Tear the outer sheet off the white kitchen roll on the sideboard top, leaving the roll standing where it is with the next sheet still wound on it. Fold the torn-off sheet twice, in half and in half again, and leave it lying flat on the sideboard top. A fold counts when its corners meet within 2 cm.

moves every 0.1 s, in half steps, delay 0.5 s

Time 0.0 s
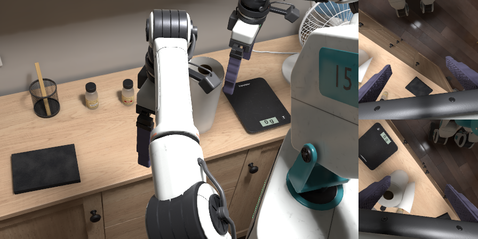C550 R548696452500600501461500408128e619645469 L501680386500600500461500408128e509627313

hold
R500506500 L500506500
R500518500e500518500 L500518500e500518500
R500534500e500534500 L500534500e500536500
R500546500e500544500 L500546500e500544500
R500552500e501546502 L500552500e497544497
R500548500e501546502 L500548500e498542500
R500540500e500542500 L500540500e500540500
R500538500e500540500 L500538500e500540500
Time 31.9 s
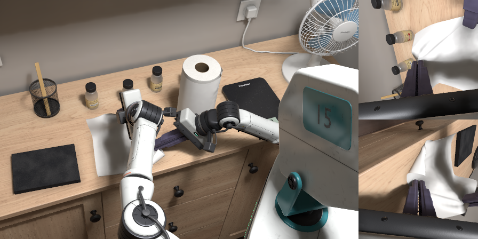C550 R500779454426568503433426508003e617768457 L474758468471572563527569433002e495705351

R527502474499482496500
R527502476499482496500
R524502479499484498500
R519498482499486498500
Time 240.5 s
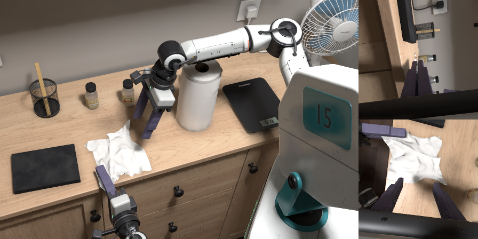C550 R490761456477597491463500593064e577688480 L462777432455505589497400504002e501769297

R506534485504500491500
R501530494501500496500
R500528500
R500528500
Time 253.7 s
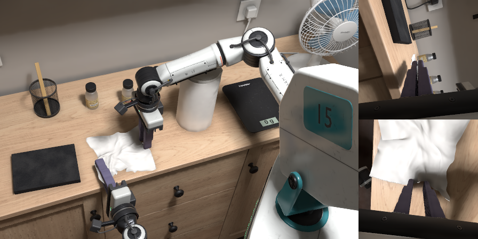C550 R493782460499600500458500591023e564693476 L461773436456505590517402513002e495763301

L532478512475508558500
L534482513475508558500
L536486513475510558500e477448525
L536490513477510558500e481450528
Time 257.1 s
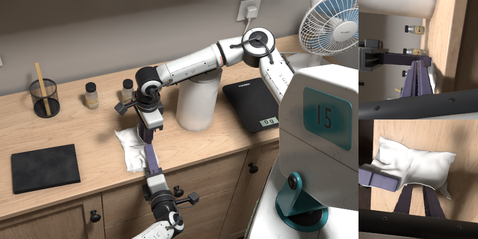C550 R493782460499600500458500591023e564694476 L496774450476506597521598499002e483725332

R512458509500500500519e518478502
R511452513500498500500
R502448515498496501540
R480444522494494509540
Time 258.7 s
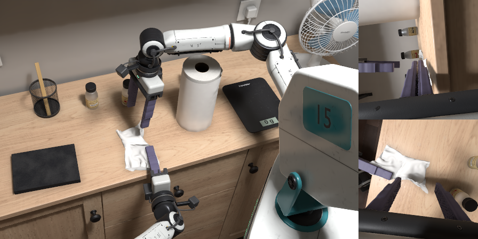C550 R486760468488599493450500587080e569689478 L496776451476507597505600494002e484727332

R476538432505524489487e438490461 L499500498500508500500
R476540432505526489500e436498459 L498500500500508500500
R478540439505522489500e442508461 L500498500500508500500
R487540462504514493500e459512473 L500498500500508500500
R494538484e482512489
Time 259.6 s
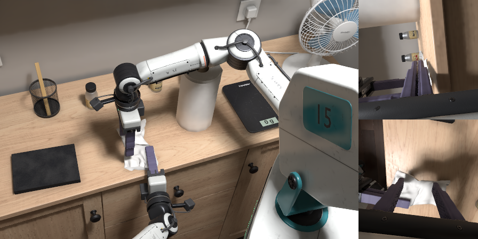C550 R479772449500600500472500596067e552688467 L496776451483507598505600494002e483726330

R500496500
R499472504
R493464519500492500500
R489470534500484500500
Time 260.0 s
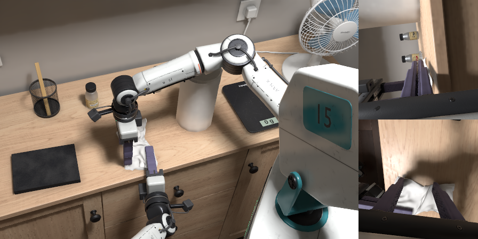C550 R479781448500600500474500596067e549692466 L496776451484507599505600494002e482726330

R488488540500482500500
R491506537500484500500
R495522521500490500500
R498532508500496500500
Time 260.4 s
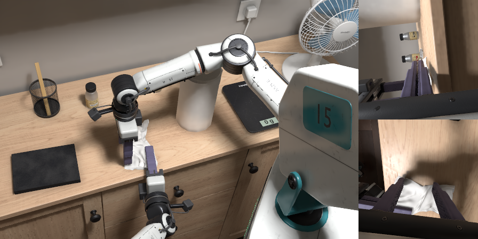C550 R478777450500600500471500596067e549691466 L496776451484507599505600494002e482726330

R498530500
R500524500
R500514500
hold
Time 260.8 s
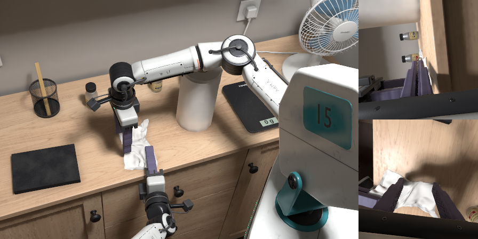C550 R476776457500600500461500592067e549693466 L496776451484507599505600494002e482726330

hold
hold
hold
L500496502500500500514
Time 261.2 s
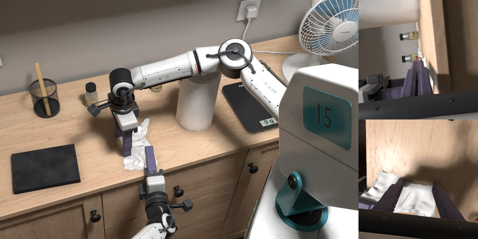C550 R476782457500600500460500592067e548696467 L496776451484507599505600494002e482726330

L500492502
hold
L500496500
hold
L500498500
R505504503500506500500 L498498500
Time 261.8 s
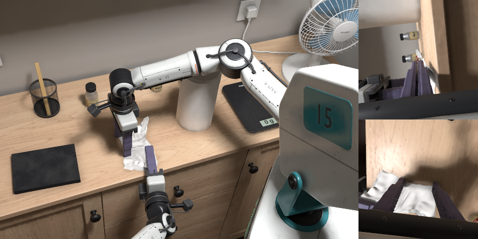C550 R476782457500600500460500592067e548696467 L496775451484507599505600494016e482725330

R509504504500514500500
R515504508500518500500 L500500500498498500500
R516504508498522500500
R519504507498524500500 L502500499500496500500
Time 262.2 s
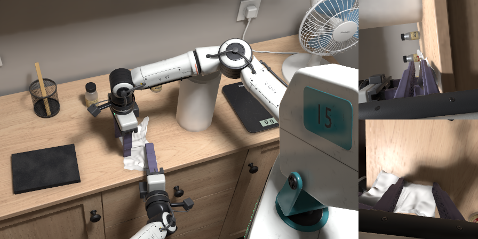C550 R476782457500600500460500592067e548696467 L496774451484507599505600494016e482725330

R520504503500526498500
R522504502500528498500 L502500499500496500500
R523504500500530498500e513486505 L501500496
R521504499498532500500 L501500496500496500500
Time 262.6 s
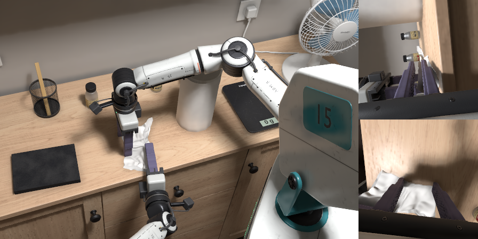C550 R478782458499600500470500595067e550695468 L496774451484507598505600493016e482724330

R520504495498534500500 L500500494500496500500
R521504491500536498500 L503500495500496500500
R520504486500536498500 L504500493500496500500
R518504484498536500500 L506500493500496500500
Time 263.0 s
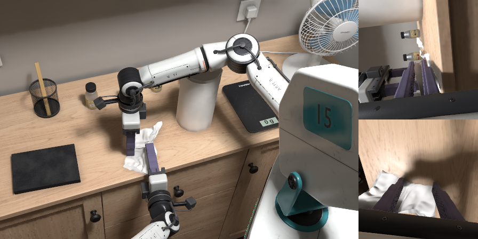C550 R482782458500600501492499600067e554693470 L497774450481507598505600494016e482725330

R517504484498538500500 L504500491500496500500
R515504483499538498500 L506500491500496500500
R511504482499536498500 L504500491500496500500
R508504484500534500500e501510504 L506500491
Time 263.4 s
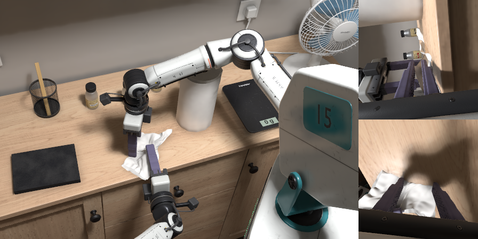C550 R486782457499600501518499598067e556691471 L497774449478507597505600494016e482725330

R506504485500532500500 L504498491500498500500
R503504486498530500500 L502498490500498500500
R502504486498528500500 L502498492500498500500
R501504488499526498500 L504500493
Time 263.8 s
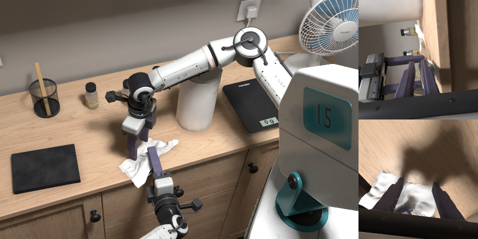C550 R489782453500600500544500590067e557689471 L499774447475507597505600494016e482726330

R501504490500524498500 L504500493
R500504492500522500500 L504500493
R500504494500518500500 L503498495500498500500
hold
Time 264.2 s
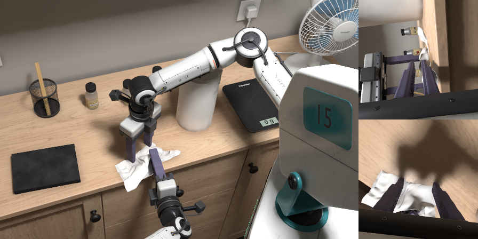C550 R489782451499600500563500578067e557690472 L499773445474507596505600494016e482726329

hold
hold
L500506502500500500506
L501512504498500500500
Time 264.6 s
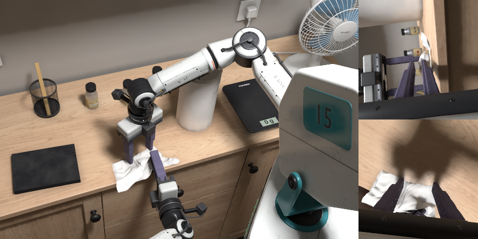C550 R489782449500600500574500567067e556690471 L500773443473507596505600494016e482726329

L504512507
L508506510498500500500
L510504511
L512502509
L513500507
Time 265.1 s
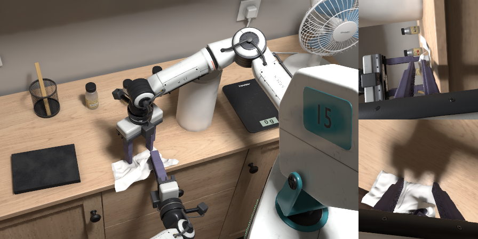C550 R489782449500600500575500567067e556690471 L500774443472507596505600494016e482726329

L511496507
L511494505
L514494503
L512492503
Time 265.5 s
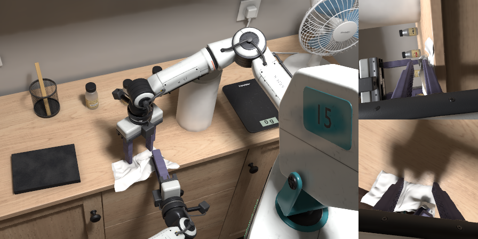C550 R489782449500600500575500567067e556690471 L502775445472508596506600493022e484727331

L508492502
hold
L500498500
hold
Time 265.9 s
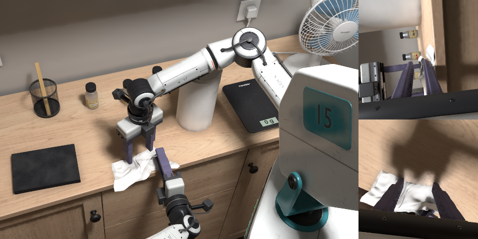C550 R489782449500600500575500567067e556690471 L504775447472509596506600493022e484727333

hold
hold
hold
L500502502489500495500
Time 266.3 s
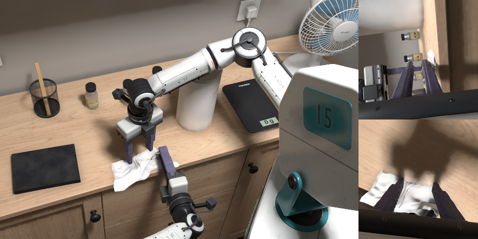C550 R489782449500600500575500567067e556690471 L506773447472509596506600493022e484727333

L499502504480500491500
L499502504472500489500
L500504502466500487500
L500502502464498487500
L500502502466498487500
L501502502468498488500
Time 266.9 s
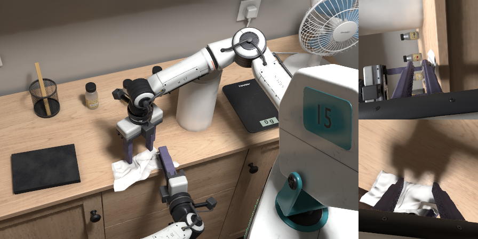C550 R489782449500600500575500567067e556690471 L506773447473514595508599488022e484723334

L500504502472498489500
L500506506484500492500
L498508510
L497510512
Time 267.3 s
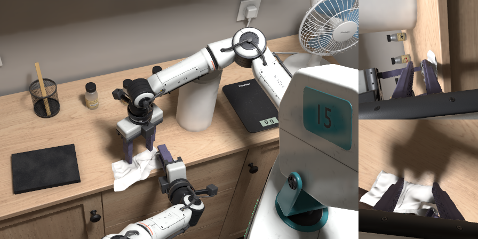C550 R489782449500600500575500567067e556690471 L506774448474536590516593467022e484711336

L498508510
hold
L498502501
hold
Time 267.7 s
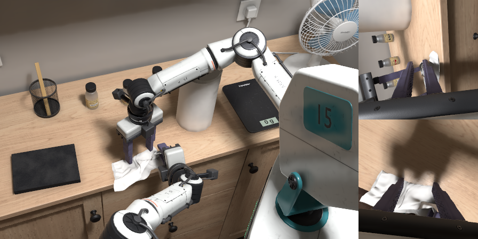C550 R489782449500600500575500567067e556690471 L506774449477554581523584451022e488698340

hold
L500500500
L500500500500500500490
hold
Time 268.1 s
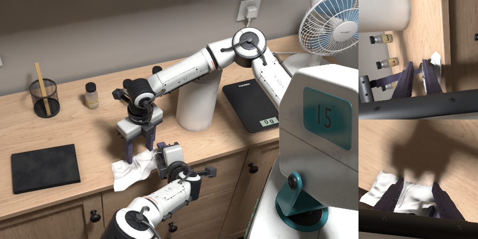C550 R489782449500600500575500567067e556690471 L506776450477554581523584450022e488699342

L500502500
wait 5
L500500500500500500495
L500504498
L501506496500500500495
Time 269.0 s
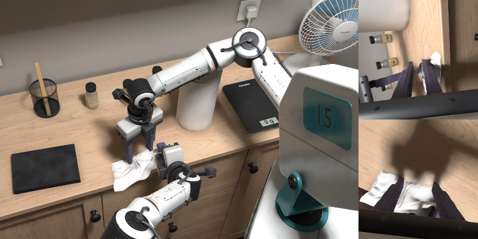C550 R489782449500600500575500567067e556690471 L506776450477554581523584450014e488699342

L501506496
L500506498
L500504498
L500502498
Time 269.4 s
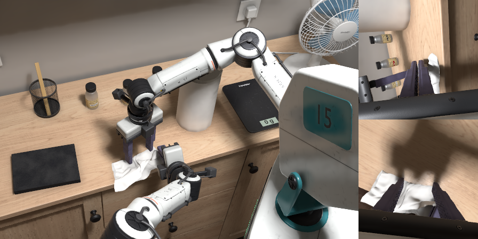C550 R489782449500600500575500567067e556690471 L506776450477554581523584450004e488699342

hold
hold
L503500497506500501500
L506498493512500503500
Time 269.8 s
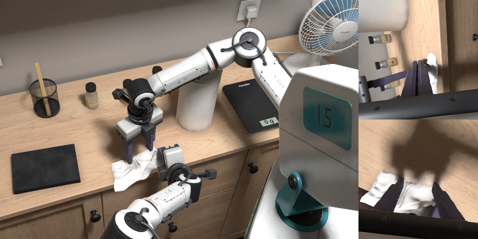C550 R489782449500600500575500567067e556690471 L506777450477554581523584450002e488700341

R500504500500502500500 L509494490519500505500
L513492489523500508500
L513492489523500508500
L513494489521500505500
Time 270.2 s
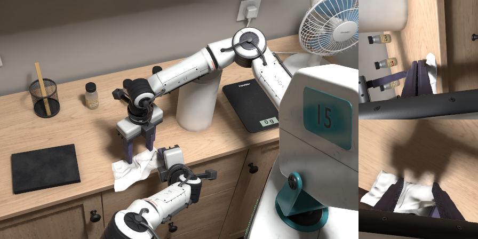C550 R489782449500600500575500567067e556690471 L506777449477553582523585452002e487701341

L511498490519500505500
L511500490519500505500
L513502491517500504500
L513502491516500504500
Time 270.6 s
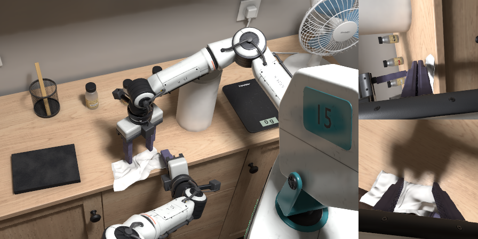C550 R489782449500600500575500566067e556690471 L509776447475539589518592465002e485711337

L510500492514500503500
L508500494510500502500
L505500497506500501500
hold
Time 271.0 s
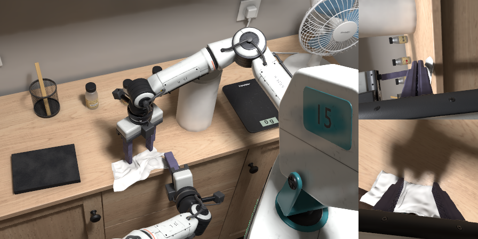C550 R489782449500600500575500566067e556690471 L511775444474525593515596478002e484720335

hold
hold
L504502499
L508502500
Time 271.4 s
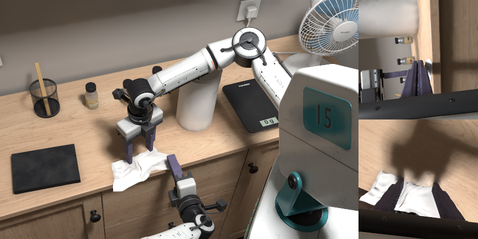C550 R489782449500600500575500566067e556690471 L513775443473518595513598485002e484724335

L511504499
R500504500 L513504499
L513504499
L511502499
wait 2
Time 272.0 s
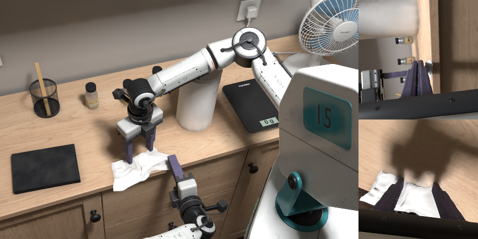C550 R489782449500600500575500566067e556690471 L514776443473518595513598486002e485726335

hold
R500504500498500501500
R500506500497500503500
R500506500497500503500
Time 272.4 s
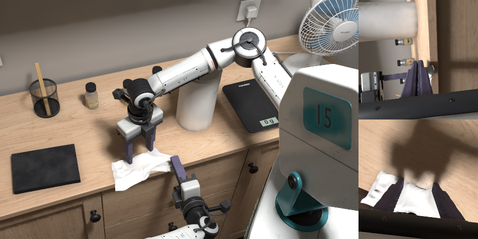C550 R489782449500600500575500566067e556690471 L516777443473518595513598486002e486727336

R500506500497500503500
hold
hold
L502500499
L503500497
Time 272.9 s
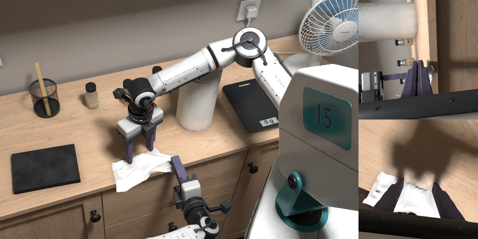C550 R489782449499600499575501566067e557690472 L516777443473518595513598486002e486727336

L503500495
L506500493
L508500492
L508500492
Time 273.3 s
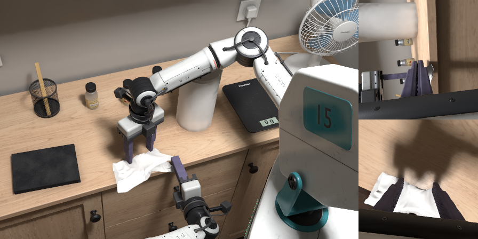C550 R489782449498600498575502566067e558690472 L516777443473518595513598486002e486727336

R500508502500500502497 L506500493
R498508501500500502509 L505500495
R498508501499500504490
R498508501499500504509 L507500498
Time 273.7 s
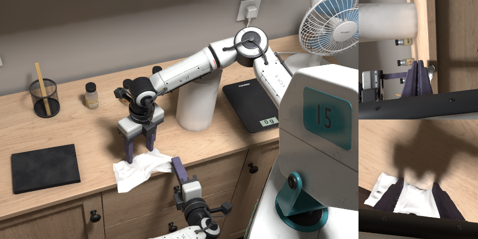C550 R489782449499600498575502566067e558690472 L516777442473518595513598486002e486727336

hold
hold
hold
hold
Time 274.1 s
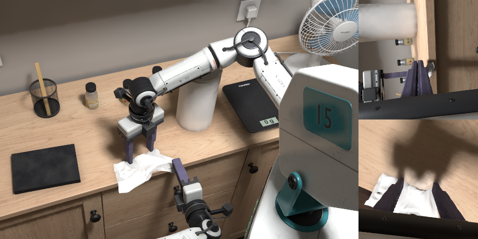C550 R489782449499600498576502565067e558690472 L517777441472518594513598486002e485727335

hold
L504494499500502500515
L504488499
L504490499
L500496500
L500500498
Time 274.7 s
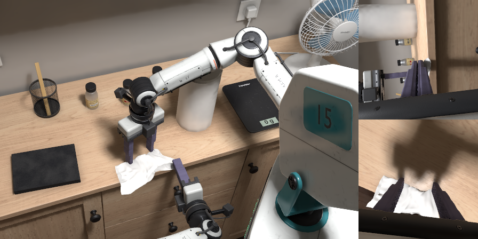C550 R489782448499600498576502565066e558690472 L517777441472518594513598486002e485727335

L504500493
L510500486
L513500481
R500508502502498500500 L516500479
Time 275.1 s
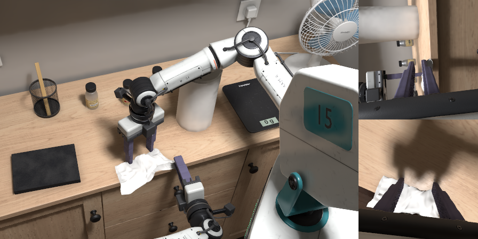C550 R489782448498600498576503565066e558690472 L518775440473518595513598485017e485726335

R500508502502498499500 L514500477501498496506
R499506504502500499500 L507500473506496485500
R500506502 L498500468510494469511
R500506502502500500500 L487498462514490454500
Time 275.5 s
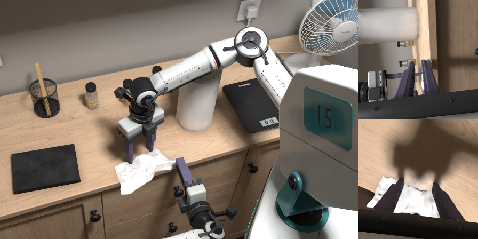C550 R489782448498600498576503565066e558690472 L520774438473518595513598486017e485726335

L482498458518486445512
R500506502500500500500 L478500457520484439500
L475502459520484437503
L472502464520484439500
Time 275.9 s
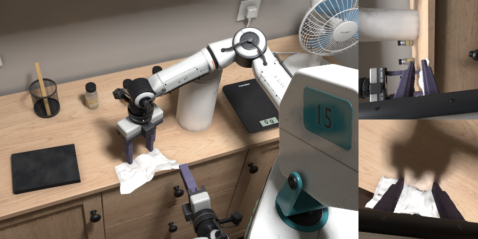C550 R489782449500600500576500566066e557690471 L522774432473517595521597488017e484728333

L471504470517484440503e501526438
L467506475518482438500e504524443
L467508477518482438500
L466508479517482440500
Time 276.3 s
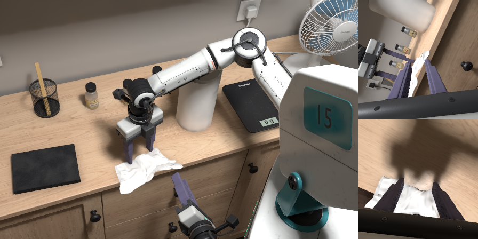C550 R489782449500600500575500566066e556690471 L517774422470518594565576507035e481739315

L468508481516482444500
L475506485511486455500
L484504490507490471503
L491502496504494484500
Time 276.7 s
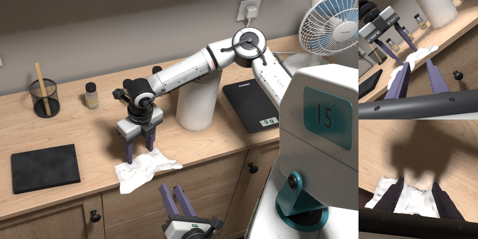C550 R489782449500600500575500566066e556690471 L511775417467520592588542523038e481743305

hold
L500500500
hold
hold
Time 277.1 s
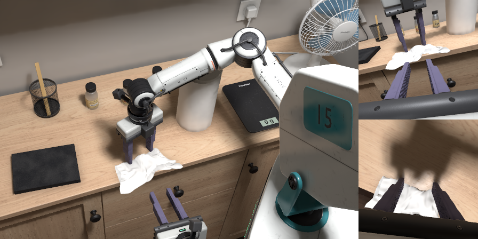C550 R489782449500600500575500566066e556690471 L505776413464524590593504536038e483747294

hold
R500506500500502500497 L502502500498504510504
R502506500500506500500 L504500501495506521508
R504506499500510500500 L508500502489510536500
R507506498500512500510 L512500501484514547504
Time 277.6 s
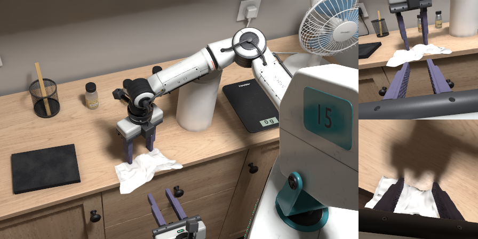C550 R489782449500600500575500566066e556690471 L505776412464524590593500537041e484748292

R507506496500516500500 L512500501484516554500
R510506494500520500506 L514500502484518556503e485470527
R510506492500522500500 L514502502482516555500e486468531
R510506492500524500500 L516502502482514555500e488472532
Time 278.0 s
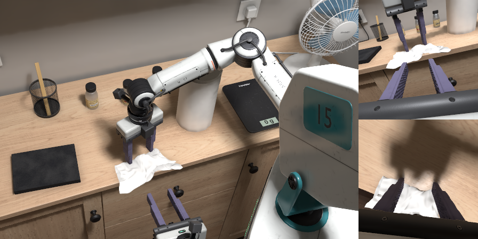C550 R489782449500600500578500563066e556689471 L506776412464523591593516533049e483746294

R510506492500522500500 L515504506484514556500
R510506492498520500500 L514506510486512556503
R508506492498518500500 L515506514488510557500
R508506494500516498500 L517506515488510557500
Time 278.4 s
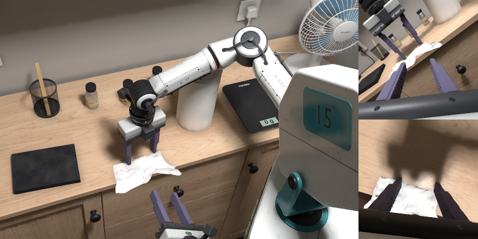C550 R491782447500600500585500552069e557689471 L509776412467520592581557517056e480740300

R505506495500512500500 L517506515488510557500
R505506497500508500500 L515508514486510554500
L514506512489508543500
R502506499498502500503 L509504506493504527500e505490530
